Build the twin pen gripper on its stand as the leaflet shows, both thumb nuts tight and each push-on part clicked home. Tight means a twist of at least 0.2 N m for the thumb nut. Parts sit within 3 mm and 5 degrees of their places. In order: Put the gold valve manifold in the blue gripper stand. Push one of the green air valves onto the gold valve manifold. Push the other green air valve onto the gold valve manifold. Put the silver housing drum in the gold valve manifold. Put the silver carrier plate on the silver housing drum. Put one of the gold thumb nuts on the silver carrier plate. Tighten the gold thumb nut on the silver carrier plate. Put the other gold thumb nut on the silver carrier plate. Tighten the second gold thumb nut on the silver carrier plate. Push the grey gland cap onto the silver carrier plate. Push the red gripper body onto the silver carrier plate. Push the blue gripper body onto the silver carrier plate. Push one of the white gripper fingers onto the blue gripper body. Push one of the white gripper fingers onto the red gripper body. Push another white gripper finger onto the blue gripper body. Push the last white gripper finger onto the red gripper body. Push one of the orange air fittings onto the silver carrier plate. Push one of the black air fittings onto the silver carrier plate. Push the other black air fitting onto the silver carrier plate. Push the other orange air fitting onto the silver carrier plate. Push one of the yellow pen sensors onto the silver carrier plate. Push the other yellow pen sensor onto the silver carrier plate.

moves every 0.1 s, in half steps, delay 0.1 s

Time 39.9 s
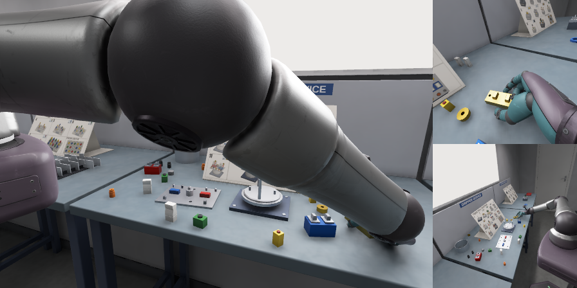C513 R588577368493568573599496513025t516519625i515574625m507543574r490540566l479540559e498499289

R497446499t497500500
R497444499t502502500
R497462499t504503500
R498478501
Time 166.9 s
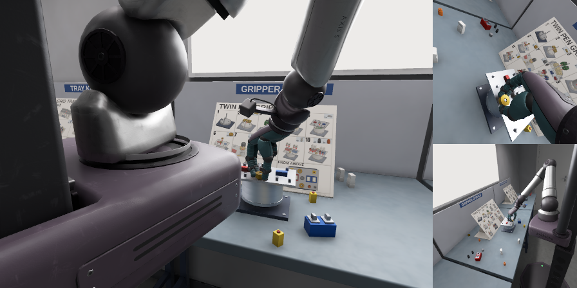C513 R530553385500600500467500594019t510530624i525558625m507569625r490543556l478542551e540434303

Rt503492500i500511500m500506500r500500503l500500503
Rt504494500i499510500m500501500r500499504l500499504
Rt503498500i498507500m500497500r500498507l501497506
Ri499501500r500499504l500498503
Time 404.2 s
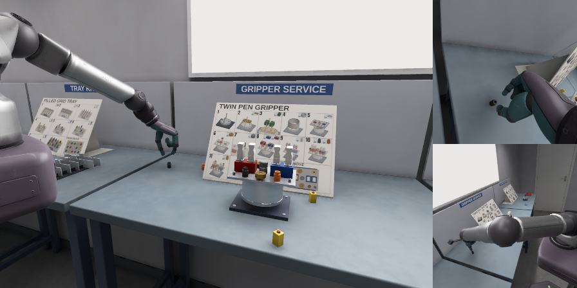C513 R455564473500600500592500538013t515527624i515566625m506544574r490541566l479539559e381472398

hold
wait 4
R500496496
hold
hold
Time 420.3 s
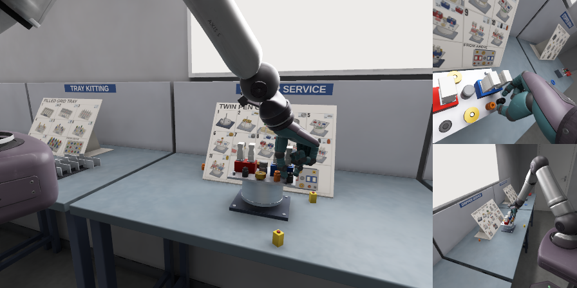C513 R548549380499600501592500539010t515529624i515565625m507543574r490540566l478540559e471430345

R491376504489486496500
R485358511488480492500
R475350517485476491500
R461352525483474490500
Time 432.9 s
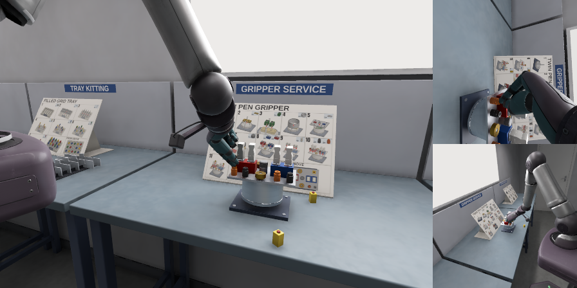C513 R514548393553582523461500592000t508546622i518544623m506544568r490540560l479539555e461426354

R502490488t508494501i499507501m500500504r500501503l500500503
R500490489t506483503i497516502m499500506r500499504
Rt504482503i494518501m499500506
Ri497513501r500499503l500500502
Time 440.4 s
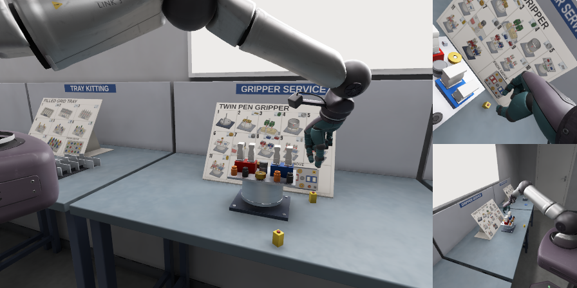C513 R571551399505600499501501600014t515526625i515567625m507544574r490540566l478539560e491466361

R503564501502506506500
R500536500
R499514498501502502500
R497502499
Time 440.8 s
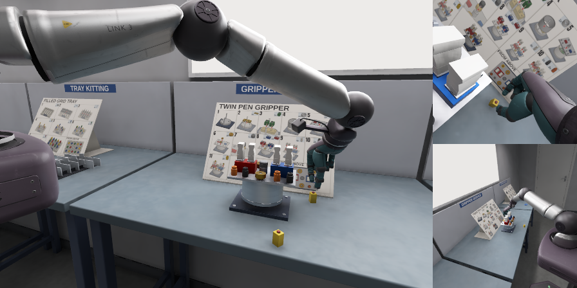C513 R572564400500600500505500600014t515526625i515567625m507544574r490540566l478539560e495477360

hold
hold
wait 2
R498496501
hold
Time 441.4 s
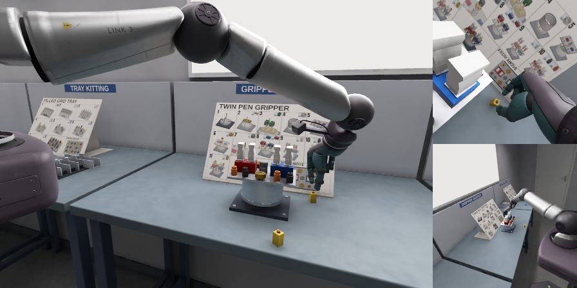C513 R572565400499600500506500600014t515526625i515567625m507544574r490540566l478539560e495478359

hold
hold
R497512499499502498500
R497528497499506498500
R495538498
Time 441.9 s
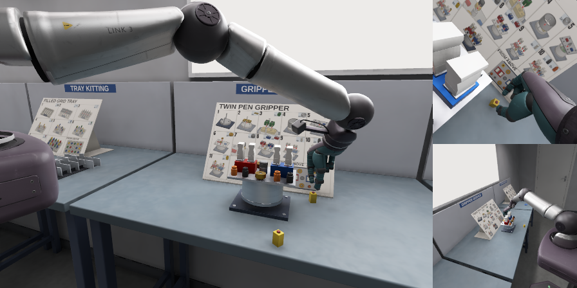C513 R572565400499600500506500600014t515526625i515567625m507544574r490540566l478539560e495478360

R497538499t500507500i500495500
R497530499
R497522499i500495500
Rt500506500i500495500
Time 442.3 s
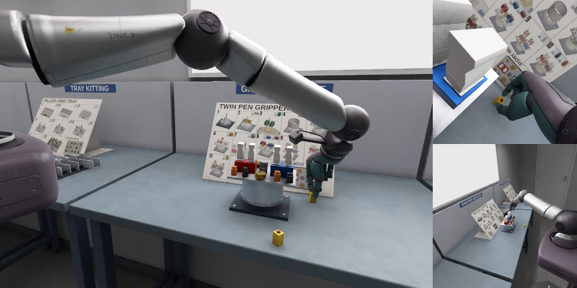C513 R572572400500600500508500600008t515531625i515564625m507544574r490540566l478539560e495481360

R497502499t500505500i501495500
Rt500503499i500497499
R499500498500502500500t501509497i501491497m500500499r500500498l501500498
Rt502516494i503485494m500500497r500500497
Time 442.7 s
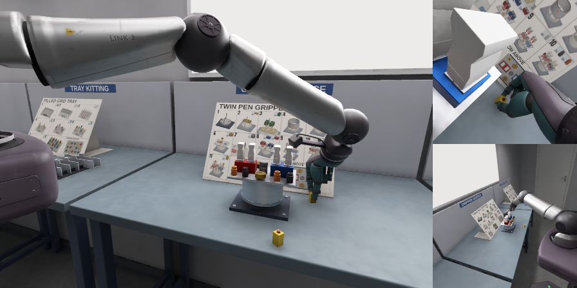C513 R572573400500600500508500600004t515534625i515561626m507544574r490540566l478539560e495482360

R497500499t502518493i503484494l501500497
R497500499i503483494m500500497r500500497l501500497
Rm500500497r500500497
Rm500500497r500500497l500500498
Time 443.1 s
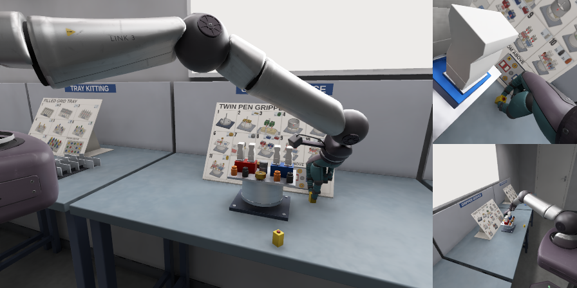C513 R572573400500600500509500600002t515535624i516560625m507544570r490540562l479539556e495482360

Rm500500497r500500497l500500498
R497500499
Rm500500497r500501497l500501498
hold
Rm500500497l500501498
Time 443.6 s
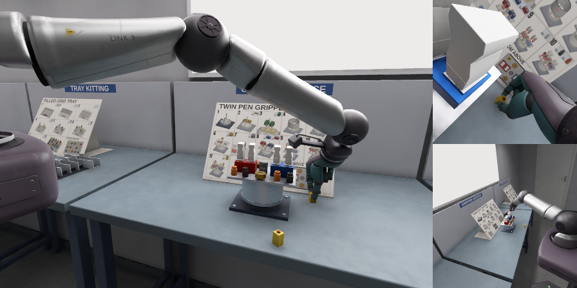C513 R572573400500600500509500600002t515535624i516561625m507544567r490540559l479539553e495482360

Rm500501498r499501499l500501499
hold
R497488499500498500500t503525490i504475489r500501499l500501499
R497468499500496500500t504529487i505471486r500501499
R496436500500486500500t504530487m500500499
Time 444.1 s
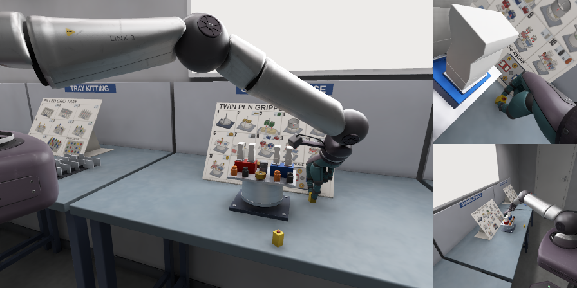C513 R572573400500600500509500600002t515535624i516560625m507545563r490541557l478541552e495482360

R494406501500472500500r500502499
R484380503500456500500i505471486
R471360504500440500500e503472477
R447358509500428500500
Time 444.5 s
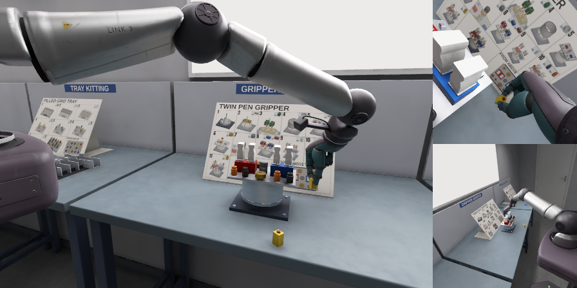C513 R571560400500600500495500600002t515536624i516560625m507545563r490543556l478541551e495477359

R421368514500422500500
R394400522500418500500
R370434527499416503500
R355470532499418503500
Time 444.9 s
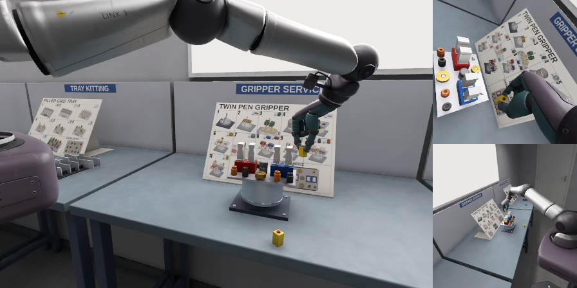C513 R561538402501600500453500588002t515536624i516560625m507545563r490543556l478541551e492469359

R347498533499420503500
R354522530501426502500
R376544525499438503500
R409556517499452503500e468498538
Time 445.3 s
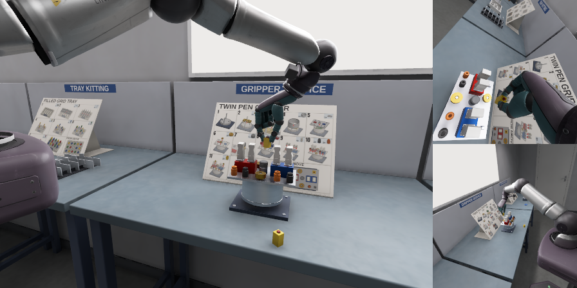C513 R539535407501600500421500562002t515536624i516560625m507545563r490543556l478541551e481458370

R446560510498468501500
R473548503500480500500
hold
hold
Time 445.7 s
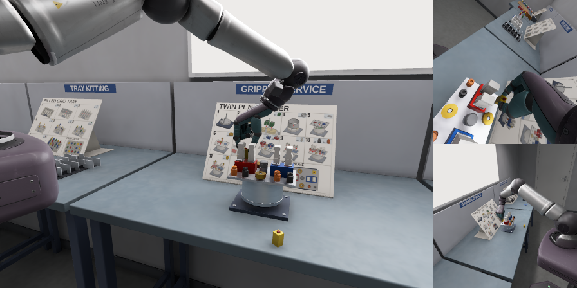C513 R525545411500600500407500537002t515536624i516560625m507545563r490543556l478541551e477458375

hold
R499500498
hold
R499502498
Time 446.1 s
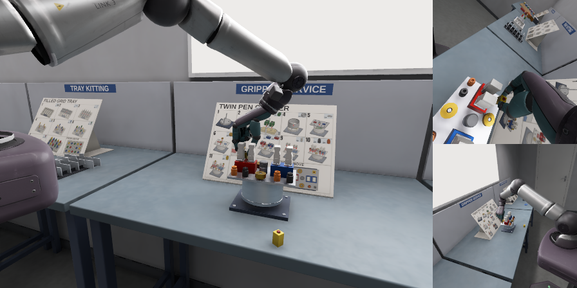C513 R524546411500600500407500536002t515536624i516560625m507545563r490543556l478541551e477458375

R497504499
R497508499500498500500
R497510499
R499512498
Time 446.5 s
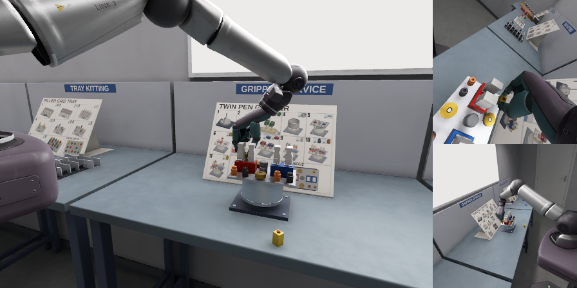C513 R524547411500600500406500535002t515536624i516560625m507545563r490543556l478541551e477459375

R499512498
R499510498
hold
R497500499
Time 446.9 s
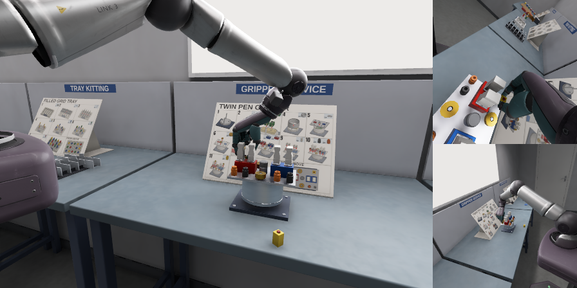C513 R524549411500600500406500535002t515536624i516560625m507545563r490543556l478541551e477460376

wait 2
R497500499
R497502499
R497506499
R497510499
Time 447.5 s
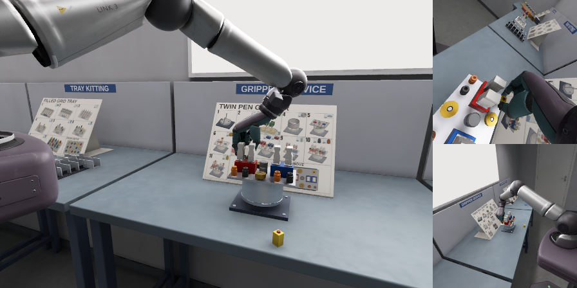C513 R524549411500600500406500535002t515536624i516560625m507545563r490543556l478541551e477460376

R497514499
R497518499
R497522499
R499526498
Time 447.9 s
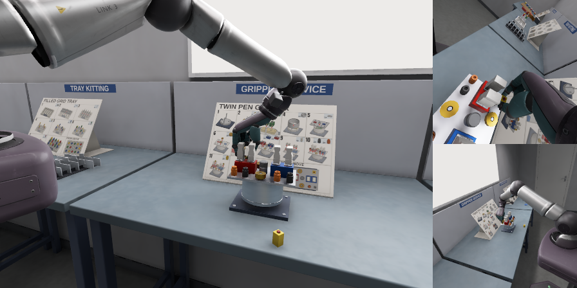C513 R524550411500600500406500535002t515536624i516560625m507545563r490543556l478541551e477461376

R497526499
R497526499
R497526499
hold
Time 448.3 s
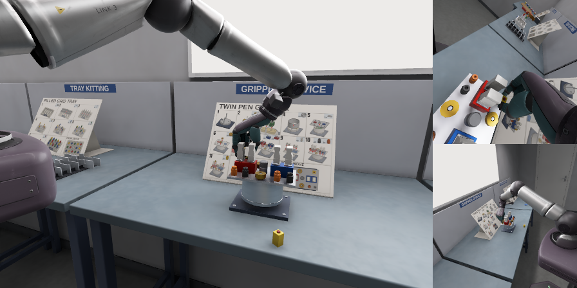C513 R524550411501600501406500535002t515536624i516560625m507545563r490543556l478541551e478461376

hold
R497514499t503527489i505475489
R499502498t502524490i504477490
R499496498t502522491i504479491
R499490498t502521492i503480492
Rt500520493i500481493
Rt500519493i501482493
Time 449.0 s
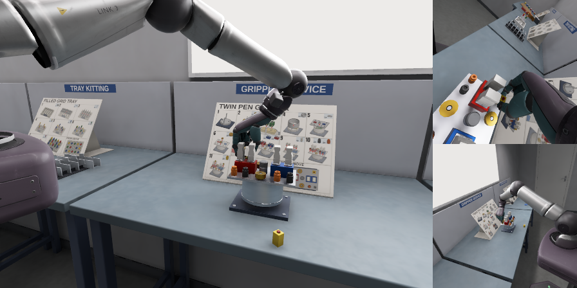C513 R525550411500600500406500535002t517535624i518560625m507545563r490543556l478541551e477461376

Rt501519493
R497494499500500500500
Rt502518493i503483493
Ri503483494
R499496498
R499498498t501514496i502487496
R499500498t500505499i500496499
Rt500499500i500501500
Rt500497500i500503500
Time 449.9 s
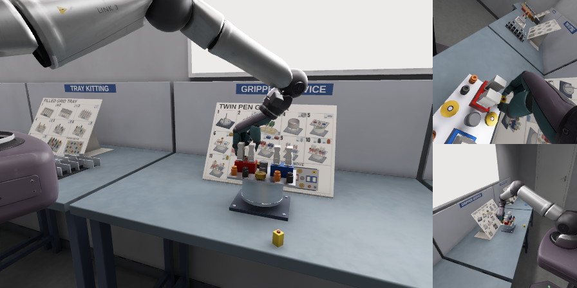C513 R524549411500600500406500535004t515534625i515561626m507545562r490543556l478541551e477461376

Rt500496500i500503500
hold
Rt500497500m500500502r500499502l500499501
Rm500499505r500498504l500499503
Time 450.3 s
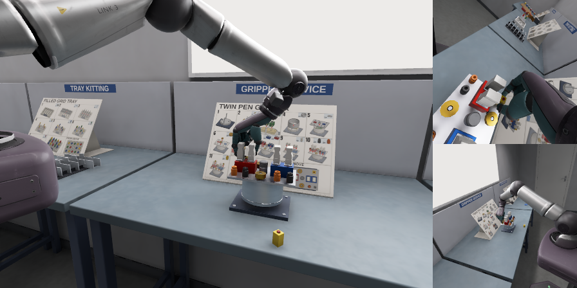C513 R525549411500600500406500535009t515530625i515564626m507545562r490543556l478541551e477461376

Rm499499508r500496505l501497504
Rm499500505r500498506l501499505
Rm500500503r500500504
Rm500500502r500501503l500500502
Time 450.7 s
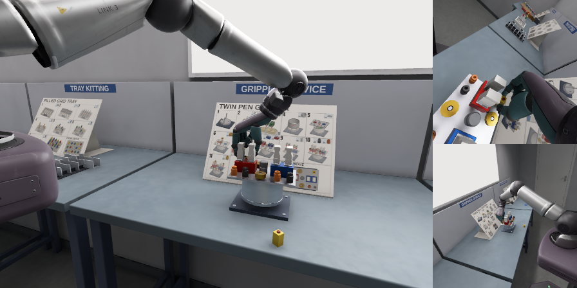C513 R525549411500600500406500535010t515529625i515565626m506544569r490540562l479539556e478461376

Rm500500502r500500502l500500502
Rm500500502r500500502
Rm500500502l500500502
Rm500500502r500500501
R499496498m500500502
R499478498502504499500
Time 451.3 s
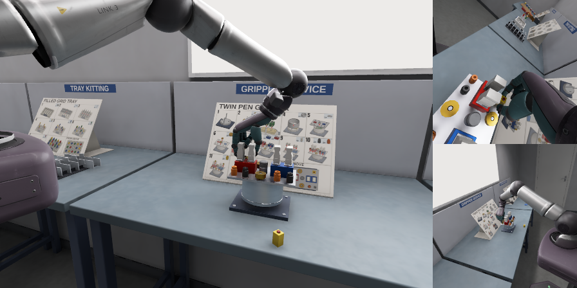C513 R525550411500600500406500535010t515529625i515565626m506543573r490541565l478539559e478461376

R498456496502510499500t500497500i500503500
R498430490506526498500
R500412480507542497500
R505406461510558493500
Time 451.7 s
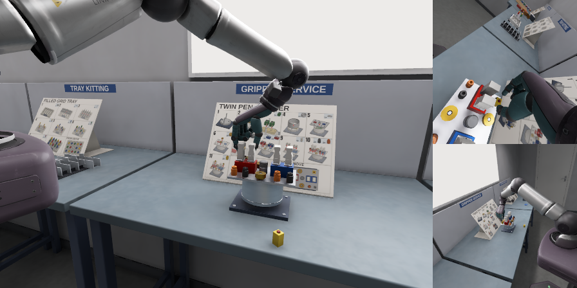C513 R525542410501600502410500543014t515526625i516567626m507543574r490540566l478539559e476456375

R507414440512568493500e452392440
R509440420513574490500
R512466406512576488500
R513492403510576487500
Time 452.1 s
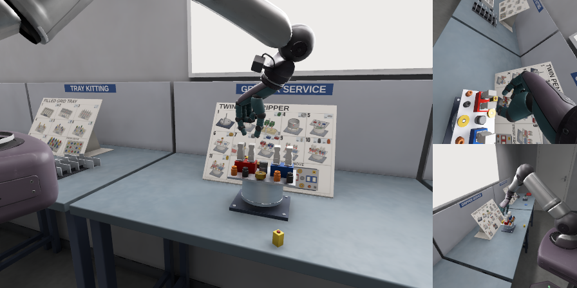C513 R526529400508599507434500575015t515526625i516567626m507543574r490540566l478539559e468438366

R513508403509576485500
R513516408506576484500
R512520410504576483500
R510522413501576482500
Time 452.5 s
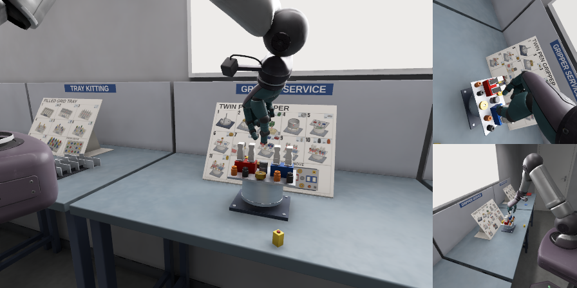C513 R529530384519598506474499596015t515526625i516567626m507543574r490540566l478539559e460427357

R511526415499576483500
R510534417499578483500
R512542421497578482500
R510554428495578483500
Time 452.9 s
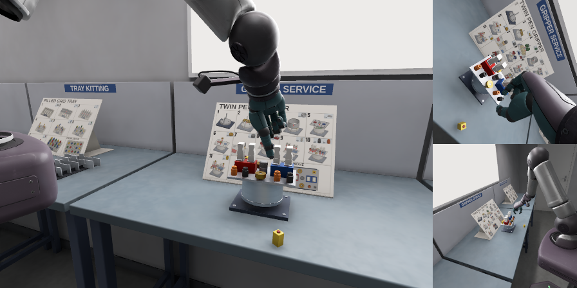C513 R532535370529596495519499598015t515526625i516567626m507543574r490540566l478539559e455422353

R509568435491576484500e504522544
R507586445490574487500e508556595
R505596456488572488500e505588637
R507596471488566488500e496612654
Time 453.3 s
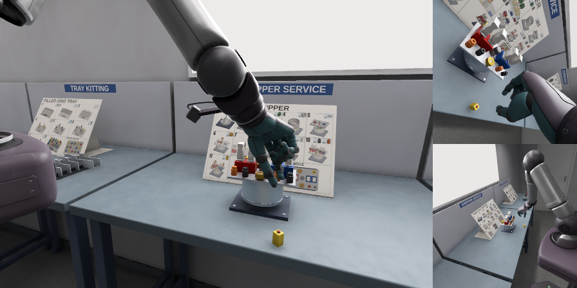C513 R533547358530592477560500580015t515526625i516567626m507543574r490540566l478539559e455425359

R506588482488556488500
R505574491492544491500
R503560497494530492500
R503536501496518495500
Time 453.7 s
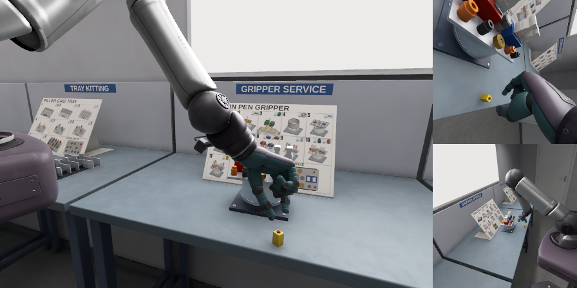C513 R534562354525589462583500556015t515526625i516567626m507543574r490540566l478539559e454443382

hold
hold
hold
hold
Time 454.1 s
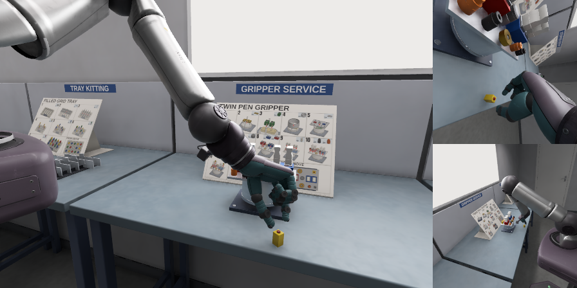C513 R534565354524588459586500551015t515526625i516567626m507543574r490540566l478539559e452450388

hold
R502500499
hold
hold
R501500497
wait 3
R499512498502496499500
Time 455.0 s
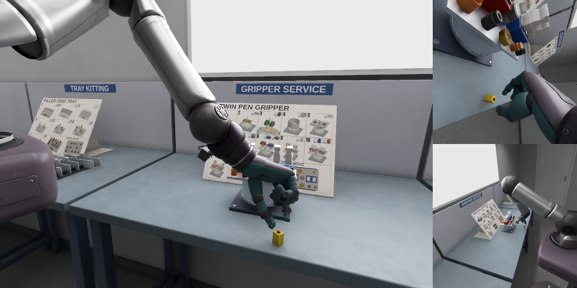C513 R534565354524588459586500551015t515526625i516567626m507543574r490540566l478539559e453450388

R499526498502494499500
R500538496
R501538497500496500500t500507500i500494500
R499530498
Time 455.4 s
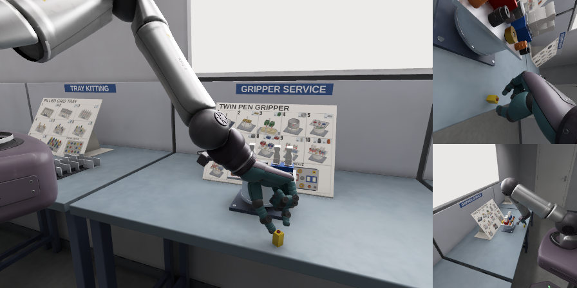C513 R535569354525588460585500553015t515526625i516567626m507543574r490540566l478539559e455454390

R497522499i500494500
Rt500506500i500493500
R499506498t500505500i500493500
Rt501503499i501495499
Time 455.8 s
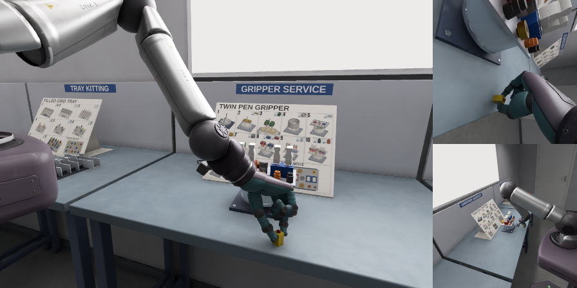C513 R535573354526588461584500554005t515533625i515561626m507543574r490540566l478539559e456458391

Rt502510497i502490496m500500498r500500499l501500499
Rt502517494i503484493m500500497r500500497l501500497
Rt502518493i503483493m500500497
Rt502519493i503482493m500500497r500500497l501500497
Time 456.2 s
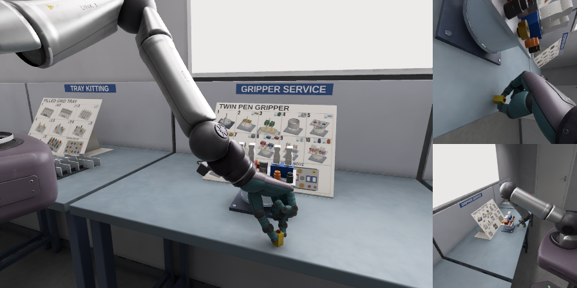C513 R535573354526588461584500554003t515533625i516559626m507544573r490540565l479539559e456458391

R499496498t503522492i504479492m500500497r500500497l501500498
R499478498t504530487i505471486m500500497l500500498
R499456498t504531486i504470485m500500497r499500497l500500498
R499424498500506500500t506530486i502469484m500500497l500500498
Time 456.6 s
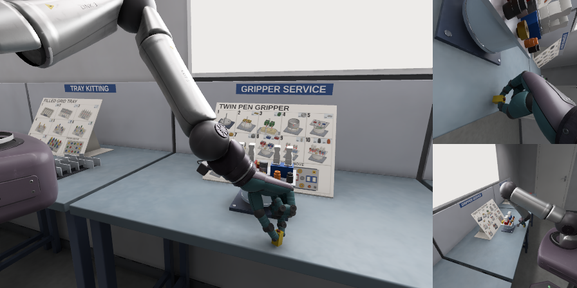C513 R535573354526588461584500554001t514535624i520559626m507544569r491540561l479539555e456458391

R500398500500512500500m500500497r500501497l500501498
R503370501500520500500
R503352503500526500500t509530486i506470485m500501497r500501498l500501499
R504340505500532500500
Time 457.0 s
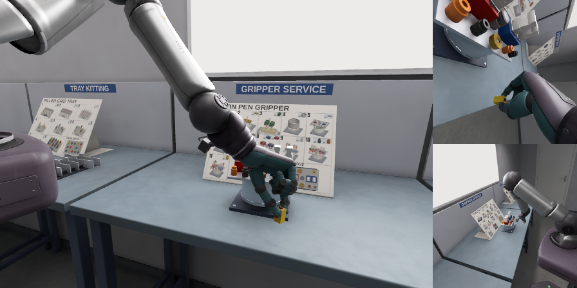C513 R535557354524588459587500549002t512535624i516559626m507544565r490541558l479540552e450443384

R507336510500536500500
R507336517500538500500r500501499l500501499
R514344529500540500500e439452454
R524380557500542500500
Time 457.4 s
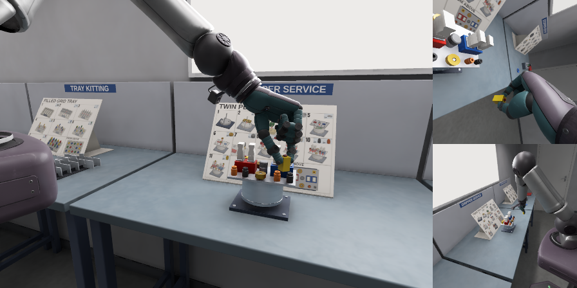C513 R535530356515588456595499531002t515535624i516559626m507545563r490541557l478541552e435425372

R540424587498544501500r499501499l500501500
R549478620498546501500
R555516639498544501500
R558540645500542500500
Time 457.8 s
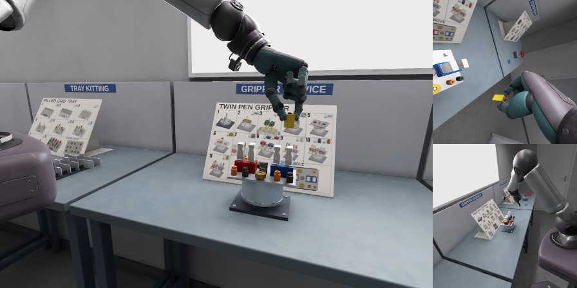C513 R541514368503588453600499506002t516535624i516559626m507545563r490542556l478542551e434427375

R555552639500540500500
R546576617500538500500
R535602592500534500500
R523616558502528499500
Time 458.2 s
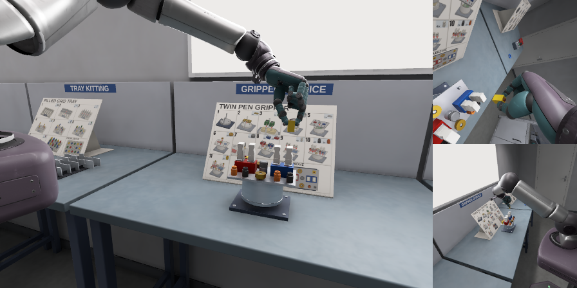C513 R550522393492588453598499481002t516535624i516559626m507545563r490543556l478542551e447449390

R513612531502522499500
R507590512502516499500t503530486
R502568504503510501500
R502538499502506499500
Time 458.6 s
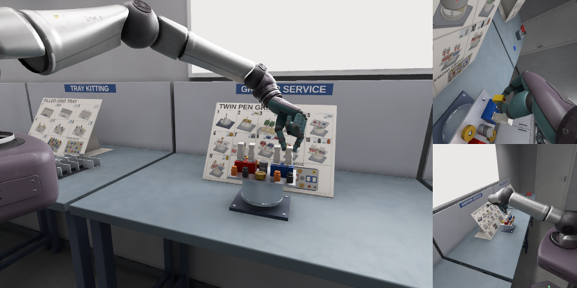C513 R553541401485588455594499467002t516535624i516559626m507545563r490543556l478542551e457467395

R499516498
hold
hold
hold
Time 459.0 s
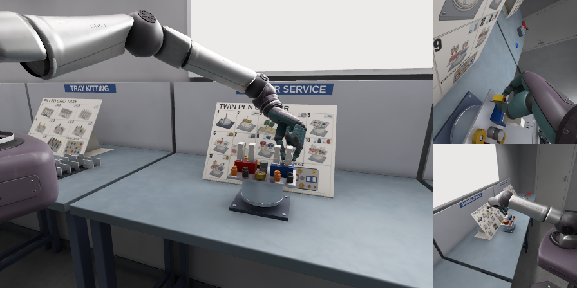C513 R553546401484588456593499464002t516535624i516559626m507545563r490543556l478542551e458470396

hold
hold
R498496496
hold
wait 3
